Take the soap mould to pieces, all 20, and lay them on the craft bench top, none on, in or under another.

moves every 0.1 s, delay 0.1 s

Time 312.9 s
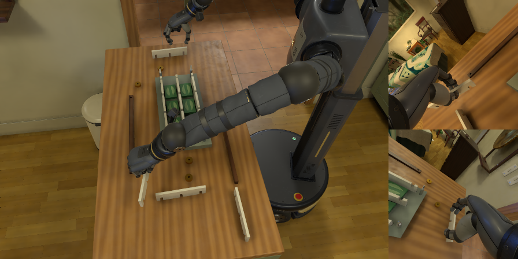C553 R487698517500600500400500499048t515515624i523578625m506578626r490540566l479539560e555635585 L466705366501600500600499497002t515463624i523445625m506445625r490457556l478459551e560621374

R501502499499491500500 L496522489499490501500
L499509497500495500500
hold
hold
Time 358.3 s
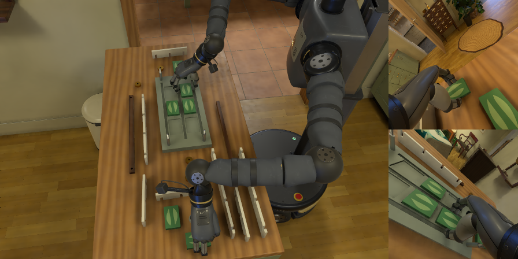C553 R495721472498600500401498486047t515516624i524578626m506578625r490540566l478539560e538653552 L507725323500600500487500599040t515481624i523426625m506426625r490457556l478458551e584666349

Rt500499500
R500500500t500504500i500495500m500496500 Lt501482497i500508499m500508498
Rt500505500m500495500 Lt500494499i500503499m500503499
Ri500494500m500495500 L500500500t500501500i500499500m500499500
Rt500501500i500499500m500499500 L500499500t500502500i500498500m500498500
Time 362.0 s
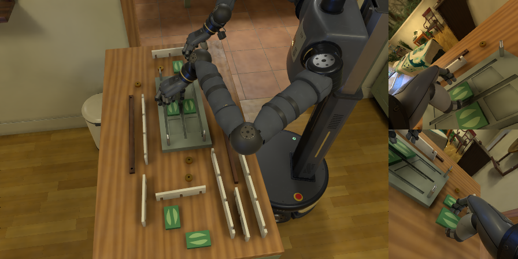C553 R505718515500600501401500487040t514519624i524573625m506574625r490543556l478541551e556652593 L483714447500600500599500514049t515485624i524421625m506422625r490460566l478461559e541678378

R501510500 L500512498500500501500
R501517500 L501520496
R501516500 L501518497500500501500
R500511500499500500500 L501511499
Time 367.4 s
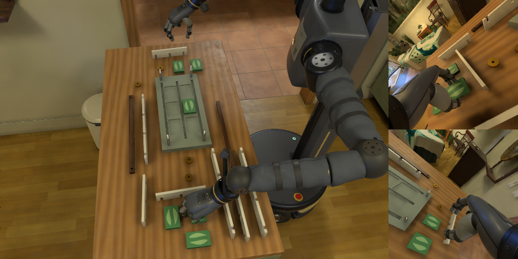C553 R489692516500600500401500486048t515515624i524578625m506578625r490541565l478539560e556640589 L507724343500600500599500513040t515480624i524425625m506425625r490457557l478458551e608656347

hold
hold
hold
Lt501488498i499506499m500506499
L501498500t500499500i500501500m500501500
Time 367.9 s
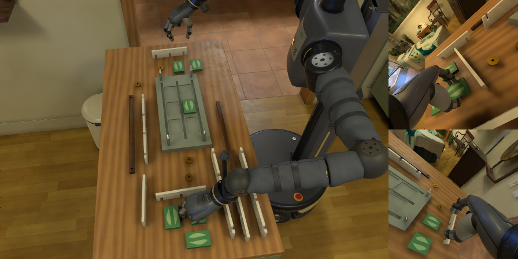C553 R489692516500600500401500486048t515515624i524578625m506578625r490541565l478539560e556640589 L506725343500600500599500513040t515480624i524425625m506425625r490457557l478458551e608656347

L501497500t500501500i500498500m500499500
L500495500t500502500i500497500m500497500
L500488500t500502500i500497500m500497500
L500481501
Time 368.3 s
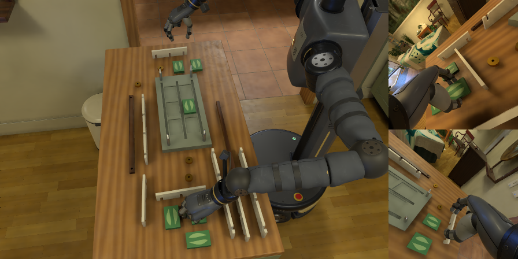C553 R489692516500600500401500486048t515515624i524578625m506578625r490541565l478539560e556640589 L507725343500600500599500513044t515482624i524424625m506424625r490457557l478458551e608656347

L500475511t500502500r500501502l500501502
L500472523r500502506l500501503
L497473536r500501504l501502505
L494477546r500500504l500501503
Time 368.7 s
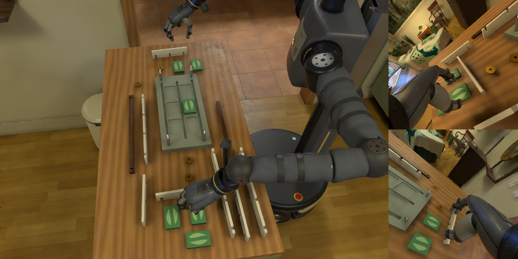C553 R489692516500600500401500486048t515515624i524578625m506578625r490541565l478539560e556640589 L507714348500600500599500513048t515485624i524422625m506421625r490458559l478459553e610655347

L495482552r500500502
L497486553l500500502
L497489553r500500502e481510499
L496492553
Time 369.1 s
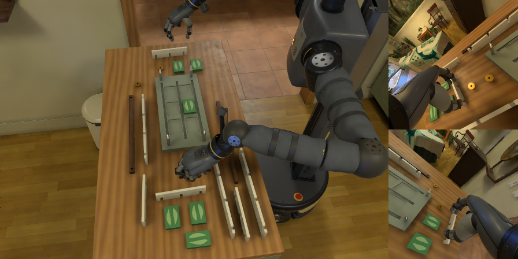C553 R489692516500600500401500486048t515515624i524578625m506578625r490541565l478539560e556640589 L505705370500600499599500513048t515485624i524422625m506421625r490459563l478460557e605656347

L496493553r500500502l501500501
L497494554r500501501
L497497554501499500500
L496499553r500501501l500501501
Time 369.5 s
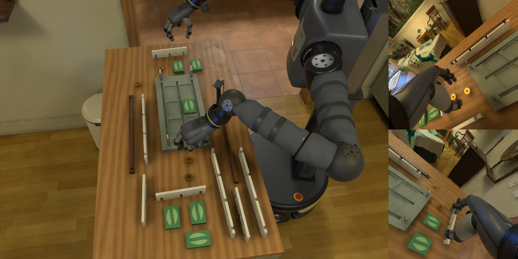C553 R489691516500600500401500486048t515515624i524578625m506578625r490541565l478539560e556640589 L503702393500600500599500513048t515485624i524422625m506421625r490459565l479460558e592661348

L495502554
L495505555
L495508556e446515527
L496510556e448513531
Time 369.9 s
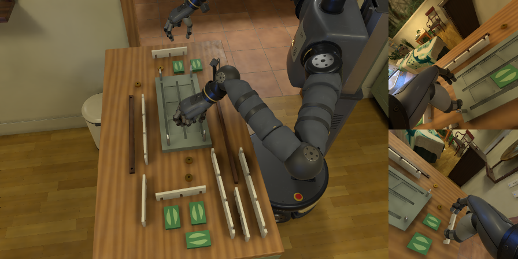C553 R489692516500600500401500486048t515515624i524578625m506578625r490541565l478539560e556640589 L501703417500600500599500514048t515485624i524422625m506421625r490460566l479461559e570669354

L496511555
L497513552
L497517541
L498519528
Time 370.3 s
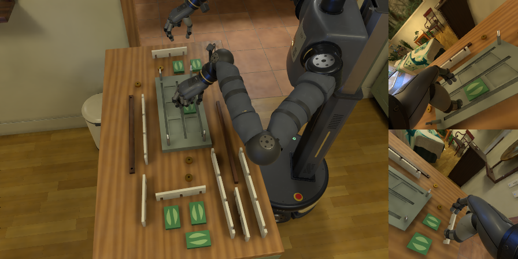C553 R489692516500600500401500486048t515515624i524578625m506578625r490541565l478539560e556641589 L499708442500600500599500514048t515485624i524422625m506421625r490460566l478461559e548675369

L499512513500500500500
L500504503
hold
hold
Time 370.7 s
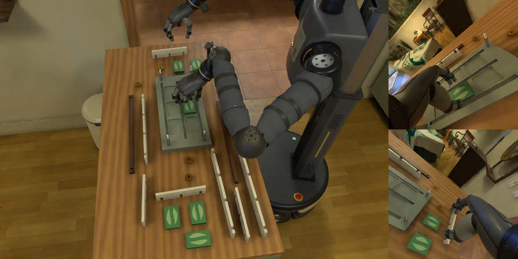C553 R489692516500600500401500486048t515515624i524578625m506578625r490541565l478539560e556641589 L498713449500600500599500514048t515485624i524422625m506421625r490460566l478461559e543679375

L501512499500500501500
L502522499
L503520499500500501500
L502512500500500502500
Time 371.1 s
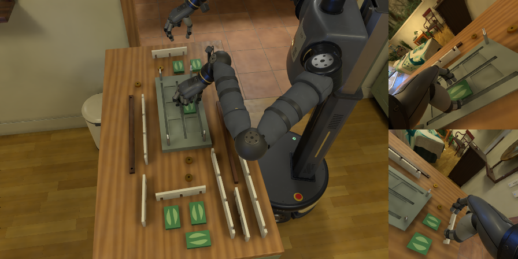C553 R489692516500600500401500486048t515515624i524578625m506578625r490541565l478539560e556641589 L499718449499600500599501514048t515485624i524422625m506421625r490460566l478461559e545681375

hold
hold
L500504500
hold
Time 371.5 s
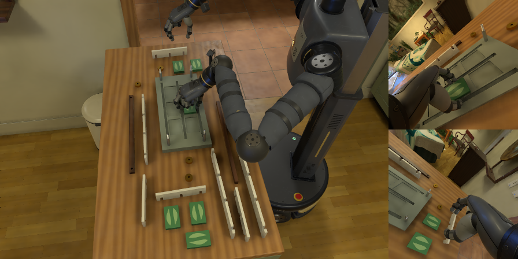C553 R489691516500600500401500486048t515515624i524578625m506578625r490541565l478539560e556641589 L499721449498600500599502514048t514484624i524421625m506421625r490460566l478461559e545683374

Lt501496500i500504500m500505500
Lt501490500i500510500
Li500505500m500505500
Lt501497500i499501500m500502499
Lt501492499i499504499m500504499r500500498l500499498
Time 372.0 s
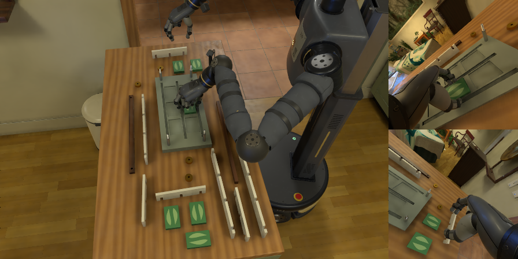C553 R489692516500600500401500486048t515515624i524578625m506578625r490541565l478539560e556641589 L499721449498600500599502514042t515481624i525425626m506424626r490460566l478461559e545683374

Lt501483496i499508498m500508497r500500497l501500497
Lt502479495i499511498m499510497l501499497
L500502500r500500497l501499498
L500501500t502478495i499512498m499512498r500500497l501500498
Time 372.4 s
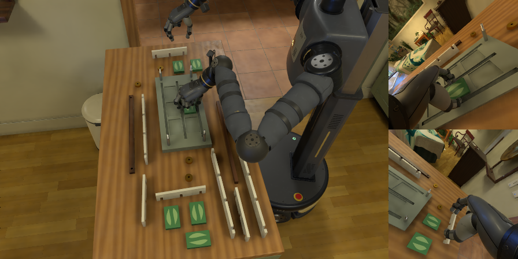C553 R489692516500600500401500486048t515515624i524578625m506578625r490541565l478539560e556641589 L499721449497600500599503514040t515480624i524425625m506425624r490460563l479460556e545683374

L500498500m500512498l500500498
L500494500r500500497l500500498
L501487500e498491499
L501480498r500499497l500499498
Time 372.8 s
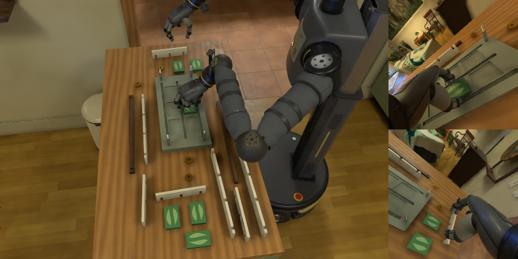C553 R489692516500600500401500486048t515515624i524578625m506578625r490541565l478539560e556641589 L499719449498600500599502514040t515480624i524425625m506425625r491460560l479460554e545682374

L499474490500500499500
L495470480
L490470466500500498500r499499498l500499499
L487473455
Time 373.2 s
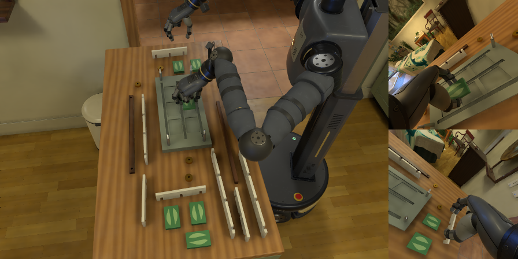C553 R489692516500600500401500486048t515515624i524578625m506578625r490541565l478539560e556641589 L498708443499600500599501514040t515480624i524425625m507425625r491459557l479459552e546676371

L488478451
L489484451t501477495r500498499l500500499
L488489451
L486493450
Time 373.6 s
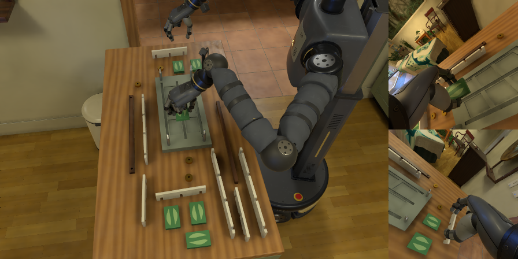C553 R489691516500600500401500486048t515515624i524578625m506578625r490541565l478539560e556641589 L492699421500600500599500514040t515480624i524425625m507425625r490457556l478458551e559671360

L485497449
L485501448
L486508449
L488515452
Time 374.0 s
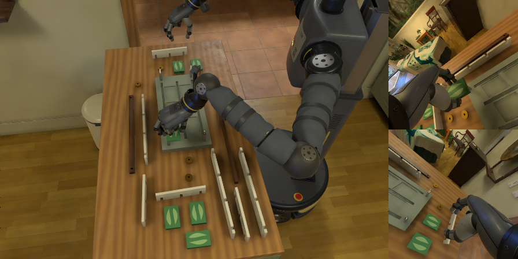C553 R489692516500600500401500486048t515515624i524578625m506578625r490541565l478539560e556641589 L486699398500600500599500514040t514480624i524426625m507425625r490457556l478458551e571668353

L490526458
L492535467
L495537479
L498533490500501501500
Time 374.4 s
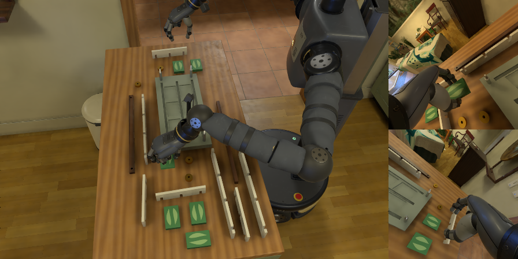C553 R489691516500600500401500486048t515515624i524578625m506578625r490541565l478539560e556641589 L482709382500600500599499514040t514480624i524426625m507425625r490457556l478458551e579667351

L500520497
L500505500
hold
hold
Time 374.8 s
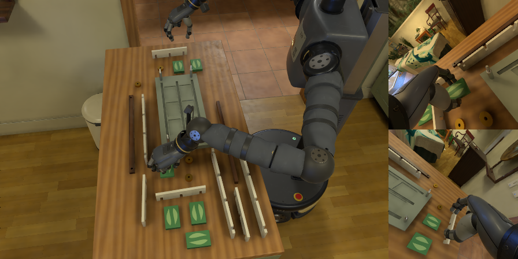C553 R489692516500600500401500486048t515515624i524578625m506578625r490541565l478539560e556641589 L481718380500600500599500513040t514480624i524426625m507425625r490457556l478458551e580668350

L500509500
L500518500
L500517500
L500511500
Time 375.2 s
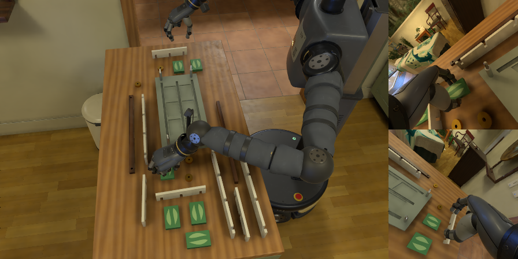C553 R489692516500600500401500486048t515515624i524578625m506578625r490541565l478539560e556641589 L481723380500600500599500513040t514480624i524426625m507425625r490457556l478458551e580669350

L500505500
L501501500
hold
hold
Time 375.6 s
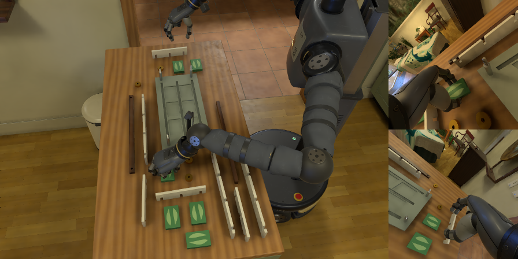C553 R489692516500600500401500486048t515515624i524578625m506578625r490541565l478539560e556641589 L481725380500600500599500513040t514480624i524426625m507425625r490457556l478458551e580669351

L500500500500500499500t502483496i499508499m499509498
L500499500t501494499i500503499m500503499
L500498500t500501500i500499500m500499500
L500496500t500502500i500498500m500498500
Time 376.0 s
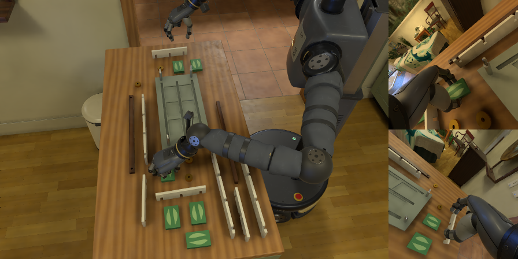C553 R489692516500600500401500486048t515515624i524578625m506578625r490541565l478539560e556641589 L481725379501600500599499513041t515481624i524425625m506425625r490457556l478458551e579669351

L500490501t500503500i500497500m500497500
L501482503i500497500m500497500
L503474510t500502500i500499500m500498500r500501501l500501501
L506467517r500501502
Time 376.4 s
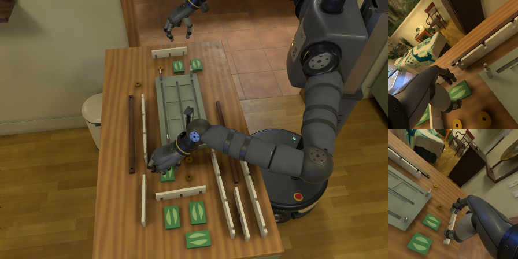C553 R489692516500600500401500486048t515515624i524578625m506578625r490541565l478539560e556641589 L481719380500600500599500513048t514484624i524422625m506421625r490457556l478458551e579669351

L507460523r500502506l500501504e495494500
L508457528r500501504e490495503
L508456530r500501507l501501506e485497505
L509459530t501500500r500501505e481496507
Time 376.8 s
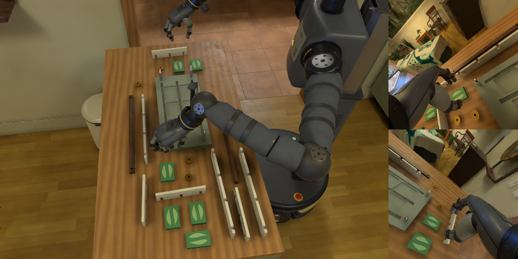C553 R489692516500600500401500486048t515515624i524578625m506578625r490541565l478539560e556641589 L485701391500600500599500513048t514485624i524422625m506421625r490459561l478460554e577667351

L508467527r500501504l501501504e483498507
L508478523
L505489513500500500500r500500501
L501496504
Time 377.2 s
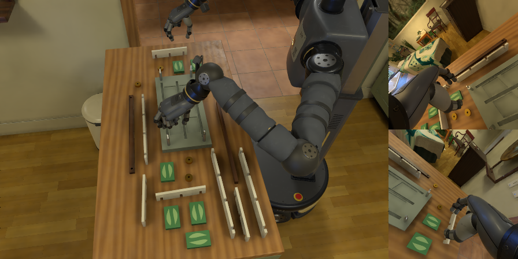C553 R489692516500600500401500486048t515515624i524578625m506578625r490541565l478539560e556640589 L488689402500600500599500513048t515485624i524422625m506421625r490460566l479461559e570666354

hold
hold
hold
hold
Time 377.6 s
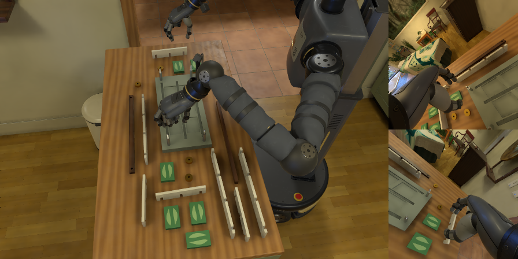C553 R489692516500600500401500486048t515515624i524578625m506578625r490541565l478539560e556640589 L488688403500600500599500513048t515485624i524422625m506421625r490460566l479461559e570666354

hold
hold
hold
hold
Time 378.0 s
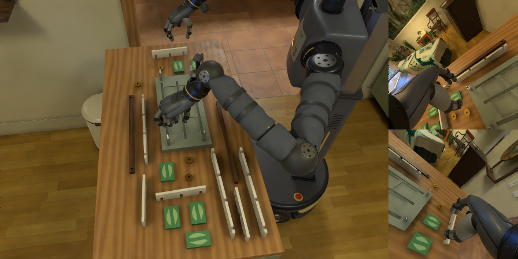C553 R489692516500600500401500486048t515515624i524578625m506578625r490541565l478539560e556640589 L488688403500600500599500513048t515485624i524422625m506421625r490460566l479461559e570666354

hold
hold
hold
hold
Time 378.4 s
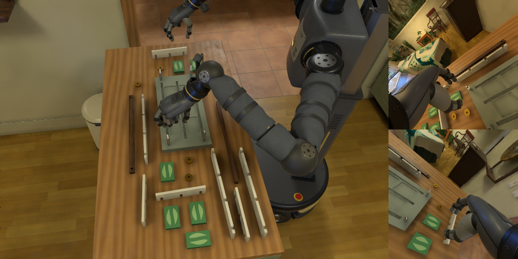C553 R489692516500600500401500486048t515515624i524578625m506578625r490541565l478539560e556640589 L488688403500600500599500513048t515485624i524422625m506421625r490460566l479461559e570666354

done
